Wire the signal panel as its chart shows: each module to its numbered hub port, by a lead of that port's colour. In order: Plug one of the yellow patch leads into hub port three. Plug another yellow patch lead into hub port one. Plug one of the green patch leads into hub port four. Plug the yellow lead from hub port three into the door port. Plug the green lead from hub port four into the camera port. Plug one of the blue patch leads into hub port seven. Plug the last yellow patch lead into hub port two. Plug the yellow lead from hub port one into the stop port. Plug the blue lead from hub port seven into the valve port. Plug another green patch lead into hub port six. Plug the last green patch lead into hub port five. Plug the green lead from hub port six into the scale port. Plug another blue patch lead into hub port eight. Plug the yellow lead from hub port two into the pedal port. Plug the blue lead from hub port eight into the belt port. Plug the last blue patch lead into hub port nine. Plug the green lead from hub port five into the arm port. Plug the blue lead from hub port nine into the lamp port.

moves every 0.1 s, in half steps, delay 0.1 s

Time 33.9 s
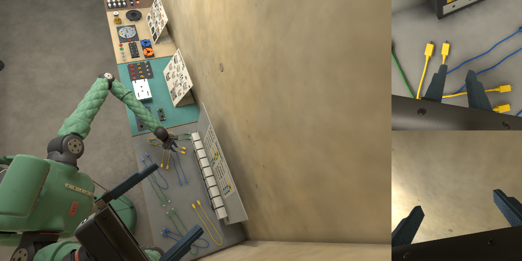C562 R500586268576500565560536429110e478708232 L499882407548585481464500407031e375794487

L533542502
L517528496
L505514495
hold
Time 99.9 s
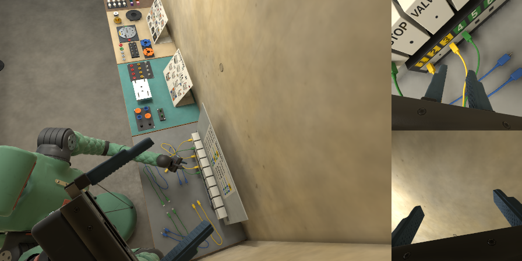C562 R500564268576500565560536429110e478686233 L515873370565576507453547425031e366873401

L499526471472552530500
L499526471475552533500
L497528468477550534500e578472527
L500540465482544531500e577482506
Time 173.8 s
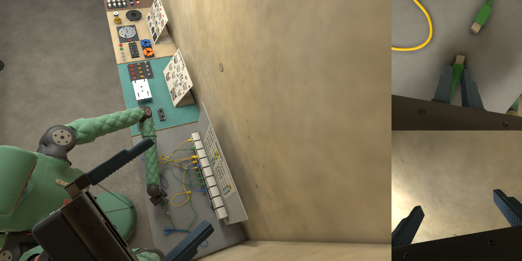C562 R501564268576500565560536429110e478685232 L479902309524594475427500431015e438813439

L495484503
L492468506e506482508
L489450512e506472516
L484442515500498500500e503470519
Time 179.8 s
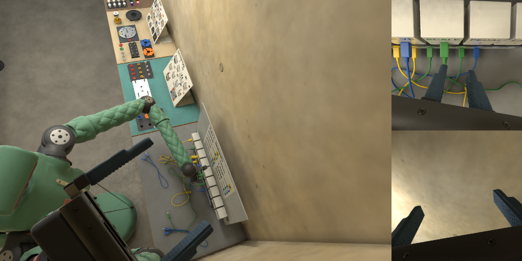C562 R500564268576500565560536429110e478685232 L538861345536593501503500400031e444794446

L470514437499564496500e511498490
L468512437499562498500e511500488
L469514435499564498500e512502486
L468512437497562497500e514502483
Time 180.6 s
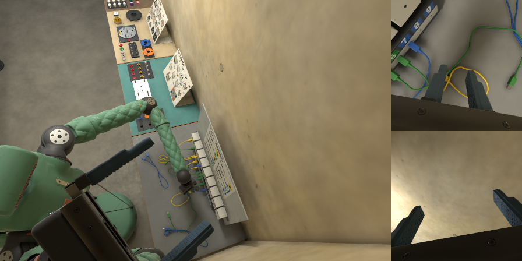C562 R500564268576500565560536429110e478685232 L526868319526591469423500437031e447793443

L468512437498564500500
L468512437496564499500
L468514437496564499500e536504453
L466512438496564499500
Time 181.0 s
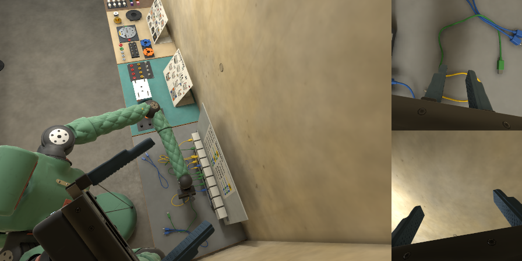C562 R501564268576500565560536429110e478685232 L520871307510590459403500478031e452793437

L468512439496564499500
L466514438496564501500
L466512436498564501500
L468512439498564501500
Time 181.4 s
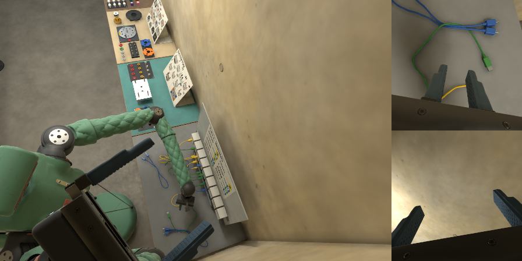C562 R500564268576500565560536429110e478685233 L514874294490589456403500523031e459795427

L468512439498564501500e539518417
L467514441498562501500e540514413
L466512438498564501500
L467514441498564501500
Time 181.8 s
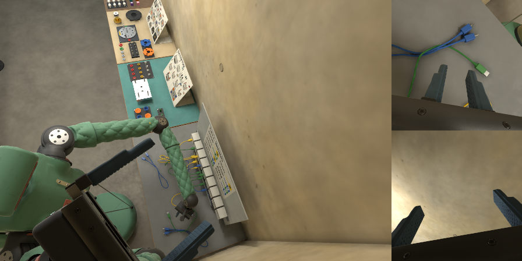C562 R501564268576500565560536429110e478685233 L508878281470588464423500564031e467798413

L469512441497564503500
L467514441499564504500e533510389
L464522444500556502500
L460538453500546500500
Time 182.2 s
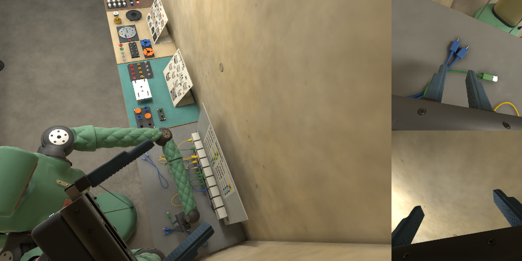C562 R500564267576500565560536429110e478685233 L501881269455587480460500592031e474800393

L462546470500530500500
L469540484
L480526497500504500500
hold
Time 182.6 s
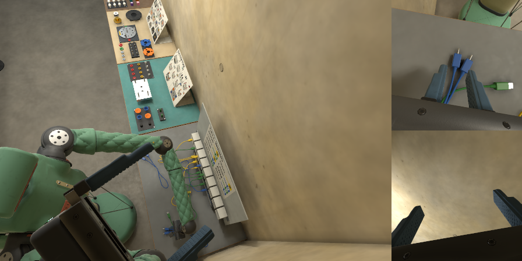C562 R500564266576500565560536429110e478685233 L495890263451587489477500597031e475805381

L498500501
hold
hold
L498496500
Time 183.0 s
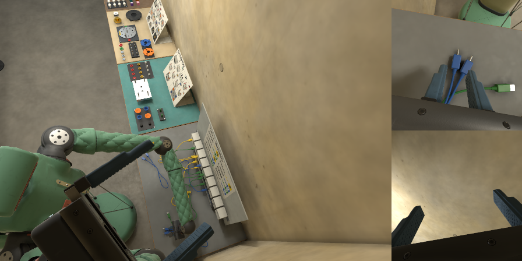C562 R500564267576500565560536429110e478685233 L494891263451587489478500597031e475806381

hold
L497496503
hold
hold
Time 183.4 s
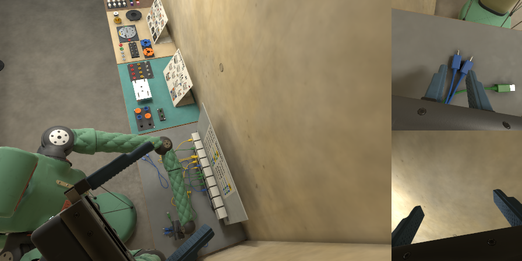C562 R501564267576500565560536429110e478685233 L494891263451587489477500597031e475806381

hold
hold
L510498500500500500478
L522502501
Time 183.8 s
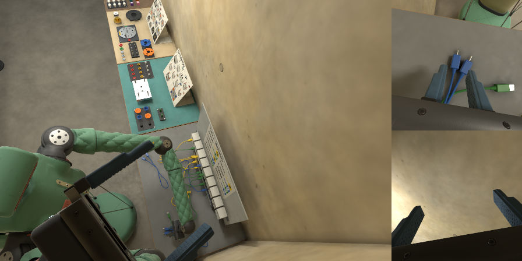C562 R500564267576500565560536429110e478685233 L495891263451587489477500597031e475806381

L527514500e502504474
L521528499e499510471
L503534497500498498500e494520476
L484536496e490524481
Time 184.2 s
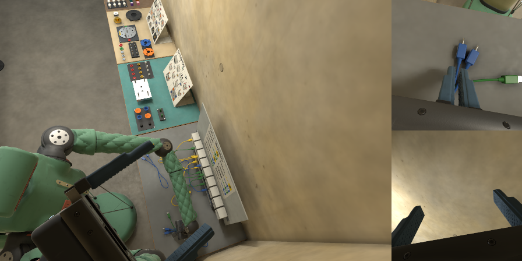C562 R501564267576500565560536429110e478685233 L500895263451586489477500597008e475806378

L478532499e492522484
L482522500498500500539
L490510500
L496502501500500500500
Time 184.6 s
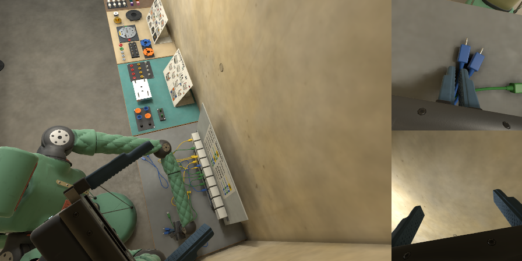C562 R500564267576500565560536429110e478685233 L496902262451587488477500597008e473810377

hold
hold
hold
hold
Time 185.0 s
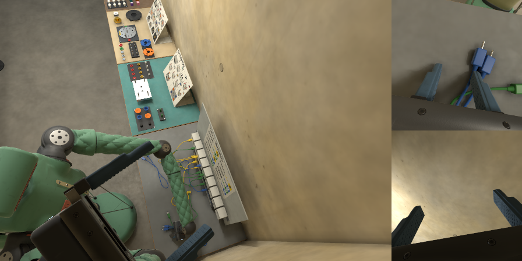C562 R501564267576500565560536429110e478685233 L496902262451587488477500597046e473810377

hold
L496498501500500500482
L490498500
L482498498
L476498496
L474498496
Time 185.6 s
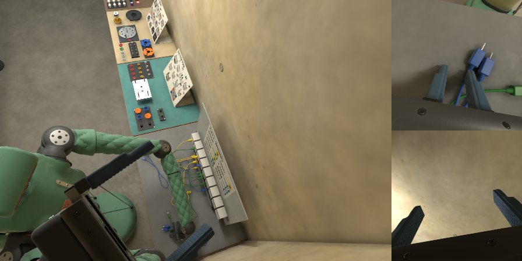C562 R501564267576500565560536429110e478685233 L495902262451587488477500597028e473810377

L476498496
L476498496
hold
hold
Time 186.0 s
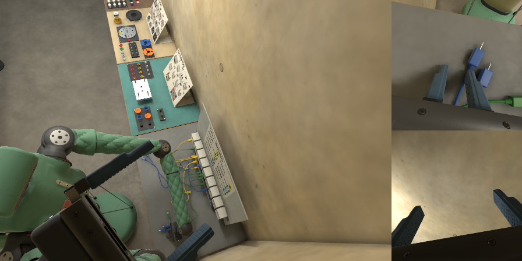C562 R500564267576500565560536429110e478685233 L491902261451587488477500597028e472811378

hold
L505482503
L510468509500496500500
L504466528500482500500e499486539
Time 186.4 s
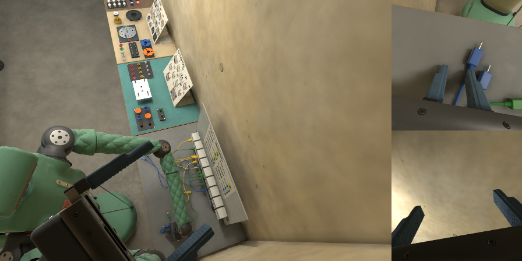C562 R501564267576500565560536429110e478685233 L491901261451587488477500597028e472811378

L486474548500466500500
L474484566500454500500
L464492570498450500500
L460496571498446500500
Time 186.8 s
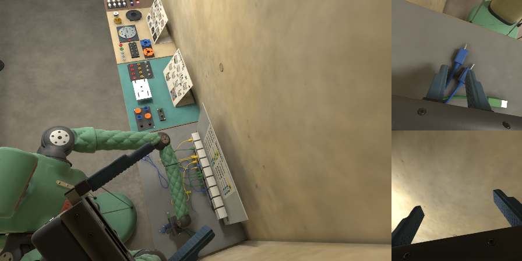C562 R501564267576500565560536429110e478685233 L489896269455587479457500590028e470809393

L461496569500448500500e450504605
L461498569500448500500e449498601
L462498565500448502500
L461498567500446502500
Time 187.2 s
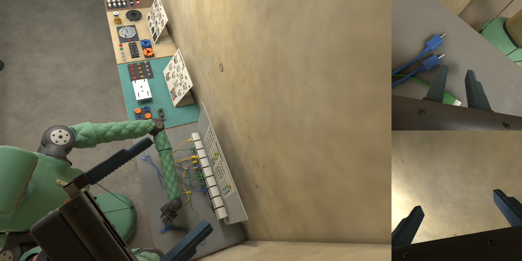C562 R500564268576500565560536429110e478685233 L481895283467587463427501568028e459809417

L462496565500448500500
L459498568500446500500
L461496569500446500500
L460498571500444500500
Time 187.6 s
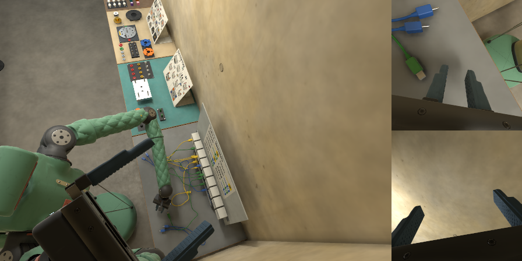C562 R500564268576500565560536429110e478685233 L473895298483587453406500535028e443809437

L461498567500446500500
L459498566500446500500
L459496566500446500500
L458498570500444500500
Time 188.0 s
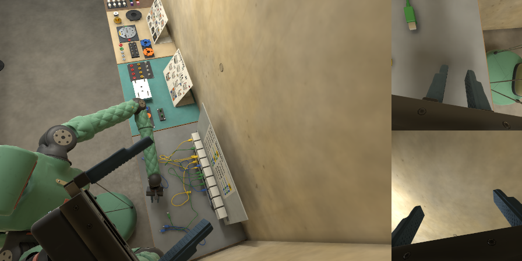C562 R500564268576500565560536429110e478685232 L465895312502587450400500496028e424809453

L460498571500444500500e409498552
L460498572500444500500
L460496572500444500500
L458498572500444500500
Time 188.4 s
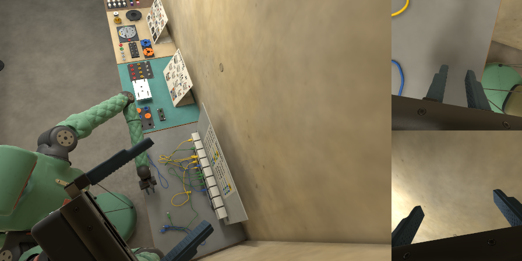C562 R500564268576500565560536429110e478685232 L457894328522587455410500457028e403809465

L458498572500442500500
L458498572500442500500
L460496572502442500500
L460496571502442499500
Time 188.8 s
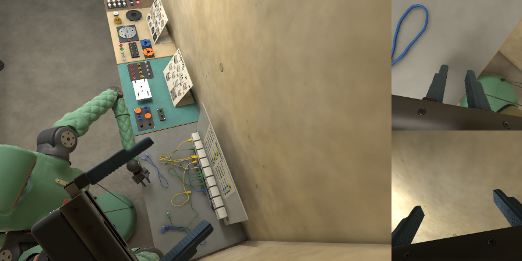C562 R500564268576500565560536429110e479686232 L448894343537587467434499425028e384808472

L459498574500442498500e443480521
L458498572500444498500e454476520
L457496574500444500500
L457496574500442500500
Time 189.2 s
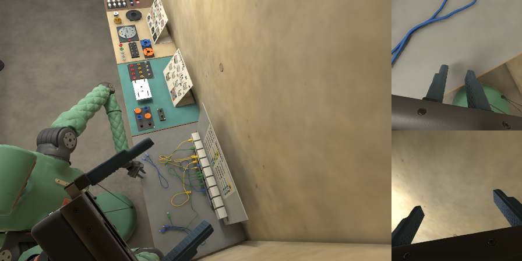C562 R500564268576500565560536429110e479686232 L440894358548587485470500405028e371804477

L458498572502442500500
L458498572502442500500
L458496572502444500500
L458496572500444500500
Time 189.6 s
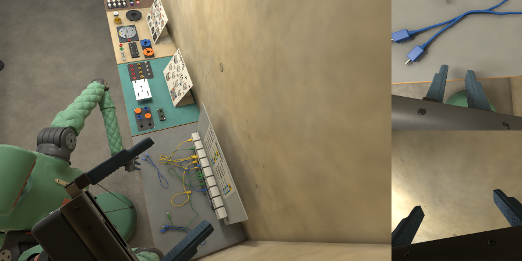C562 R500564268576500565560536429110e479686232 L431894374549587505511500401028e363799479

L457496574500442500500
L457498574502442500500
L458498572502444500500e493472511
L456496572502444500500e497468512
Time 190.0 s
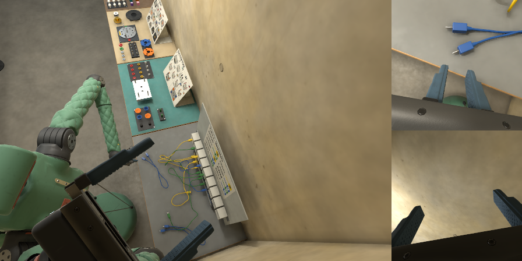C562 R500564268576500565560536429110e479686232 L423894390543587525550499414028e357793482

L455496573502442500500
L456496572502444500500
L458496572500444500500
L457496574502442500500
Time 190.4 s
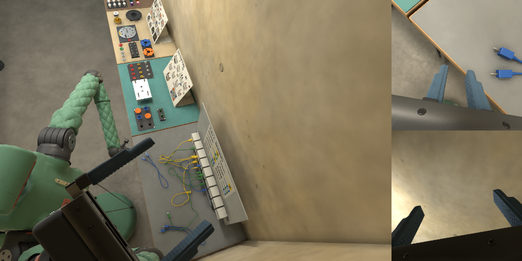C562 R501564268576500565560536429110e479686232 L414894405529587540580500441028e356785485

L456496572502444500500
L456496572502444500500
L456494572500444500500
L462496563500448500500
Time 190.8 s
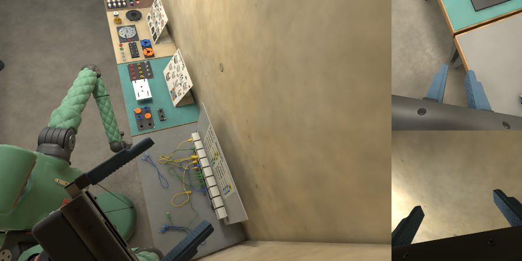C562 R500564268576500565560536429110e479686232 L405893421511587549598500478028e355774487

L465496557500454500500
L471496544500464500500
L478496532500474500500
L487496518502486500500
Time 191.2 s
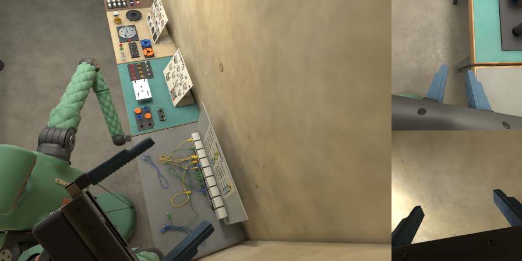C562 R501564268576500565560536429110e479686232 L398893433495587549599500511028e356763489

hold
L497496497500498500500
hold
hold
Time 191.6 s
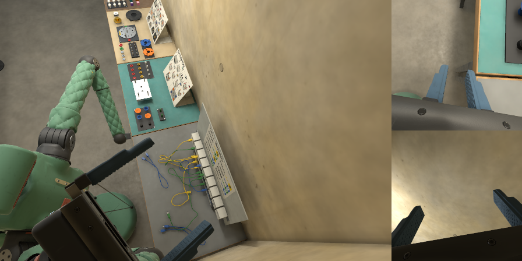C562 R500564268576500565560536429110e479686232 L396893435491587549598500518028e357761490

hold
hold
L499498498
hold
L499498498
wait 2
L505496487500510500500
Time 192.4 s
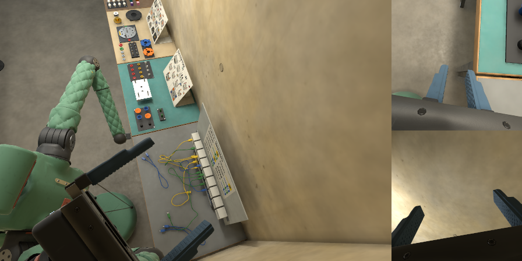C562 R500564268576500565560536429110e479686232 L396893435491587549598500518028e357761490

L512494474500520500500
L523492456500536500500
L532490446500546500500
L539488433500556500500
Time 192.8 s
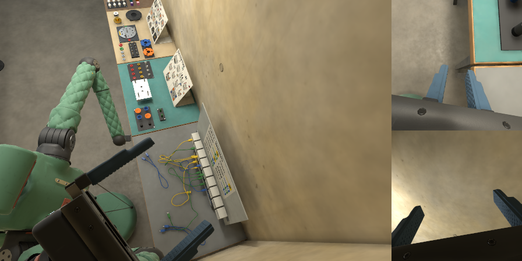C562 R500564268576500565560536429110e479686232 L399893430498587550600500504028e356765489

L545488425500564500500
L546488423500566498500
L546488423500564498500
L546488423500564498500
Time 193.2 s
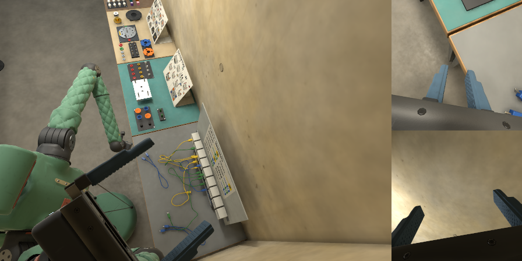C562 R500564268576500565560536429110e479686232 L409891416519587546592500461028e355775487

L546488421500564500500e512534493
L546490421500566500500
L548490423500566500500
L544490422498566500500
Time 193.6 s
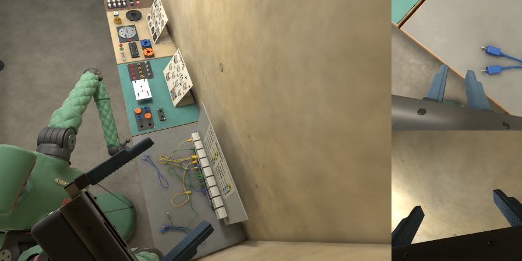C562 R500564268576500565560536429110e479686232 L419889400538587533565501424028e357783485

L544490422498564500500
L544492420499566498500
L544494422499564498500
L544494422500564500500
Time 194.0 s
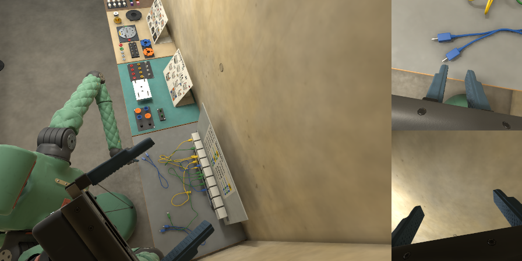C562 R500564268576500565560536429110e479686232 L429887384549587512523500403028e359788484

L544494422500564500500
L544496422498566500500e544518488
L544496422498566500500
L546494423500566500500
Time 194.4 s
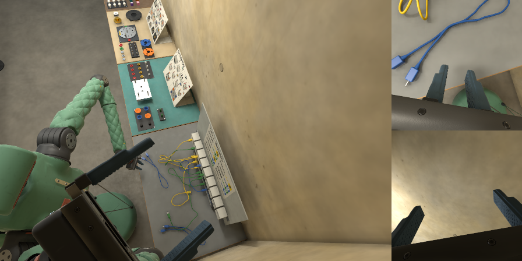C562 R500564268576500565560536429110e479686232 L439887368549587488476500403028e366793482

L544494420500564500500
L544494420500566500500
L542494422500566502500
L544494422500566502500
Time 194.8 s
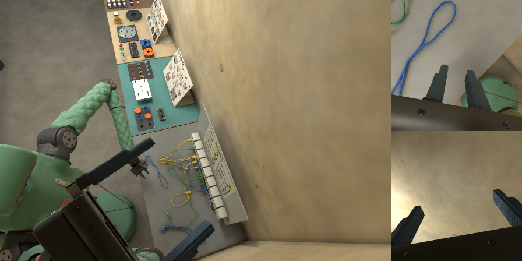C562 R501564268576500565560536429110e479686232 L449886352538587468435501424028e377799478

L544494422498566500500
L541496424500564500500e607512458
L541494424500564500500
L544492420500566500500
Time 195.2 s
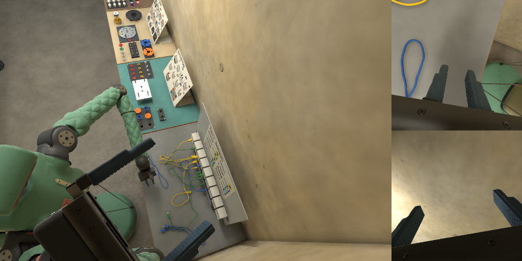C562 R501564268576500565560536429110e479686232 L458886337519587454408500462028e396803471

L542494422500568500500
L542494422500568500500
L541494424500566500500
L541492424500564500500
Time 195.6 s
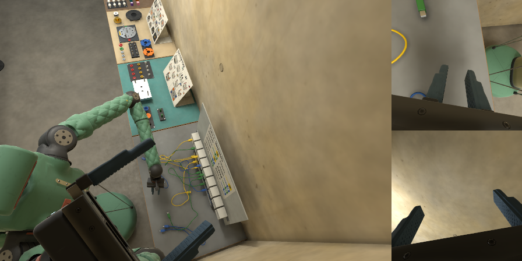C562 R501564268576500565560536429110e478686232 L468886321496587450400500509028e420805459

L541494426500564500500
L541492424500566500500
L541492426500564500500
L543492424500564498500
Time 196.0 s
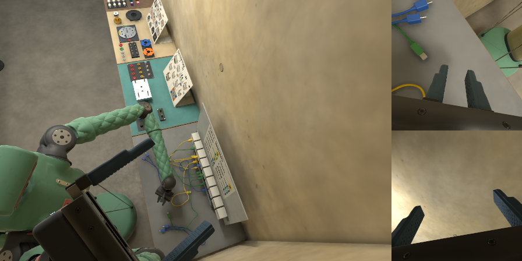C562 R501564268576500565560536429110e478685232 L477885305473586457415500553028e441808440

L543492424500566498500e595498373
L543492424500566498500
L543492424500564500500
L543492424502564500500
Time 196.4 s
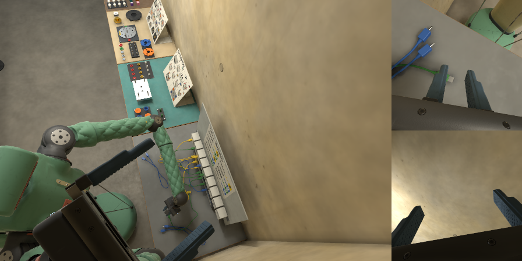C562 R501564268576500565560536429110e478685233 L487884290457586474449500586028e460807416

L540496428500562498500
L525512438500554498500e545492373
L508530450500546498500
L493536471500528498500
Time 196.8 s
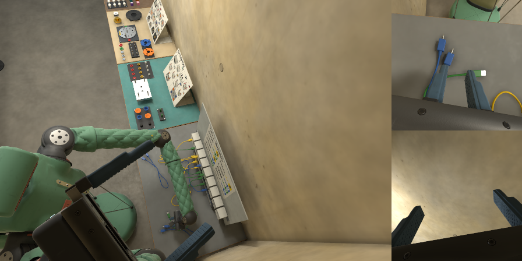C562 R501564267576500565560536429110e478685233 L496884275450586495490500600028e472806390

L484532490500512498500
L487518503
L493504502
hold
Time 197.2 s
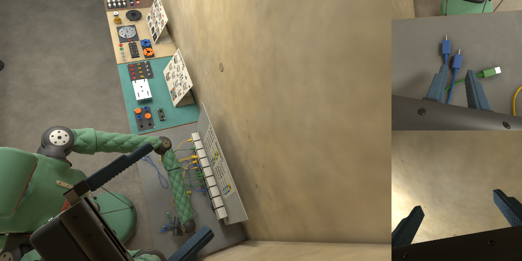C562 R500564267576500565560536429110e478685233 L494891271450587502504500600028e473808382

hold
L498498500
hold
L498498501
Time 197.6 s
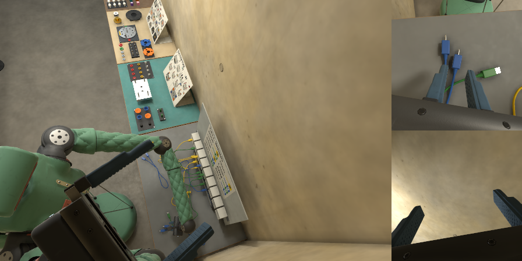C562 R501564267576500565560536429110e478685233 L494891271450587502503500600028e473808382

hold
hold
hold
L493512502500500500496
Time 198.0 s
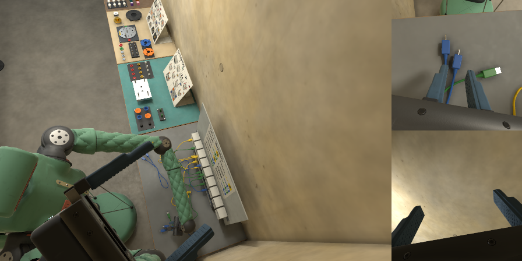C562 R500564267576500565560536429110e478685233 L494891271450587502503500600028e473808382

L487526503
L481536503
L481534503
L481532503
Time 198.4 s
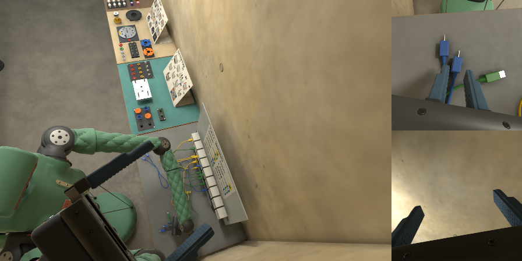C562 R501564267576500565560536429110e478685233 L491897272450587502503500600024e472810382

L483524502e496512491
L489512502
hold
hold
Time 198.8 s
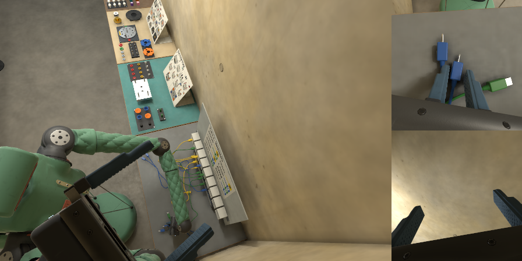C562 R500564267576500565560536429110e478685233 L489902272450587502503500600024e471813382

L498498501498498500476
hold
L498498501500500500500
hold
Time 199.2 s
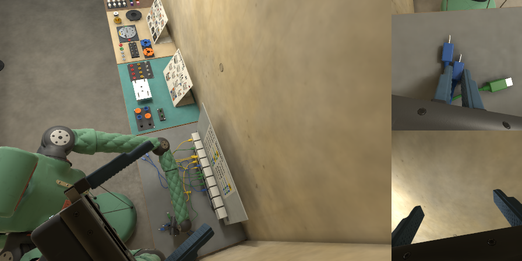C562 R500564267576500565560536429110e478685233 L489902272450587501502501600015e470813382

L502490500
L510478500
L520462501500498500500
L529448501
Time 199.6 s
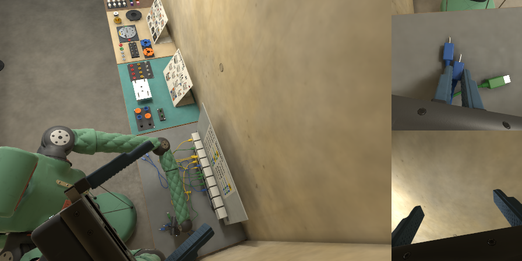C562 R501564267576500565560536429110e478685233 L491899272450587501503500600015e471812382

L529446501500498500500
L522454501
L512470501
hold
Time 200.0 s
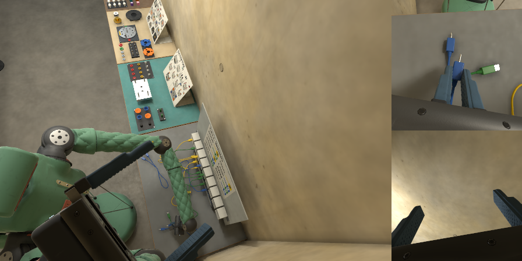C562 R501564267576500565560536429110e478685233 L496890272450587500501500600015e473808383

hold
L498498501
hold
L501496504500492500500e501498496
L506494508500482500500
